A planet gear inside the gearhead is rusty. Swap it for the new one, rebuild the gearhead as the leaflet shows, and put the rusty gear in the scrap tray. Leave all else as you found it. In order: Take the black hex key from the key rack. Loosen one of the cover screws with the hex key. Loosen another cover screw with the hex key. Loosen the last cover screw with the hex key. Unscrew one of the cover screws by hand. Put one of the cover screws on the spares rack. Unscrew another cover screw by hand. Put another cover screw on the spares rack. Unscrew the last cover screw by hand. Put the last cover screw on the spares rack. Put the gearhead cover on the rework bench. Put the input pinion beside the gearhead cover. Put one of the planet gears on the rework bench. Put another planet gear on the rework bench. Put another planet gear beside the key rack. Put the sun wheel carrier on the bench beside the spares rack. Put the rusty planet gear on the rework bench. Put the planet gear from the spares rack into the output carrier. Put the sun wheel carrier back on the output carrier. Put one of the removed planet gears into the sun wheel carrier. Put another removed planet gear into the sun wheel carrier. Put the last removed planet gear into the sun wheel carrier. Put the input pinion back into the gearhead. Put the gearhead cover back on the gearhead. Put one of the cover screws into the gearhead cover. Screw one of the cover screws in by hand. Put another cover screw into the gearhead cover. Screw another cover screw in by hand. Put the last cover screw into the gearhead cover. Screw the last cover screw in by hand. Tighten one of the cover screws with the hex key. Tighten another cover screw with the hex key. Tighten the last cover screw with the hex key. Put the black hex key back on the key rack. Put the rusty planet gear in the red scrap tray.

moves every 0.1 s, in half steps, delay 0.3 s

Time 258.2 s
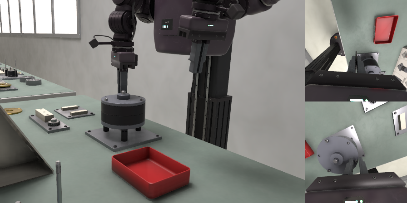C513 R478542460500600501463499593017e439440515 L527518418492598516412501452005e606449409

R500500503500560500500
R501500504498560501500
R500498503498560501500
R501498502500560500500
R500500503500562500500
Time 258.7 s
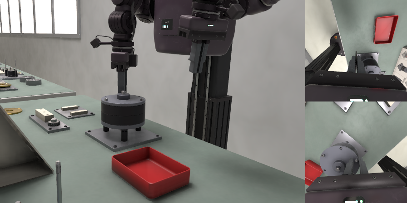C513 R478543460501600501516499599017e437444515 L527518418492598516412501452005e606449409

R500500503500562500500
R501498504500560500500
R501498504500560500500
R500500503500560500500
R501500502500560500500
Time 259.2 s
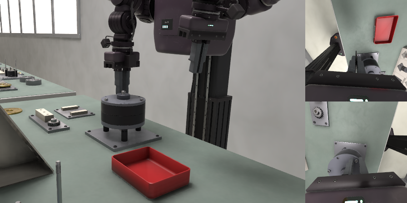C513 R477543460501600500568499573017e435448515 L527518418492598516412501452005e606449409

R501498502500560500500
R500498503500560500500
R500498503500560500500
R501500504498560501500
R501500504498560501500
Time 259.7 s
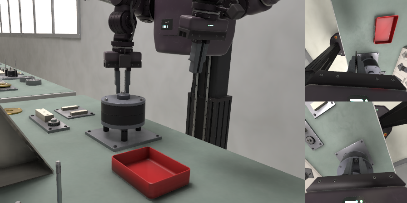C513 R478542460501600500597499524017e434453516 L527518418492598516412501452005e606449409

R501498504500562500500
R500498503500562500500
R500500503500560500500
R500500503500560500500
R501498502500560500500
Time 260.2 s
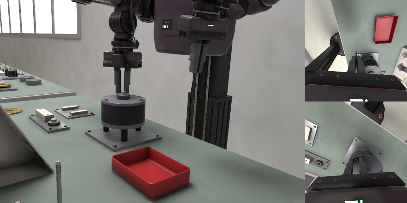C513 R477543460501600499596499472017e433457516 L527518418492598516412501452005e606449409

R501498502500560500500
R501500504500560500500
R500500503500560500500
R500498503500548500500
R501498502500522500500
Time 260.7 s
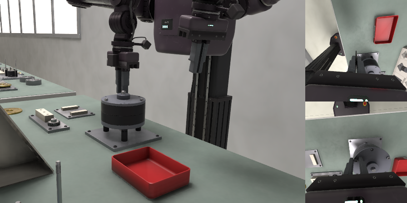C513 R477543460500600499565499424017e432460516 L527518418492598516412501452005e606449409

R502498503
hold
hold
hold
R500500503
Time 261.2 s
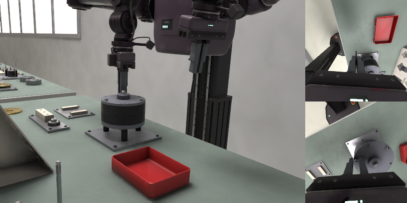C513 R478543460500600499537499407017e432462516 L527518418492598516412501452005e606449409

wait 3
R500498503500500500495
hold
R500498503500500500495
hold
R502500503500500500497
hold
R500498503500500500496
R500498503
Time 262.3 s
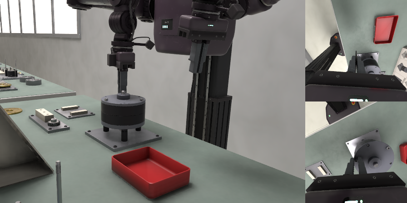C513 R477543460500600500537500407012e432462516 L527518418492598516412501452005e606449409

R500498503498500501497
hold
hold
hold
hold
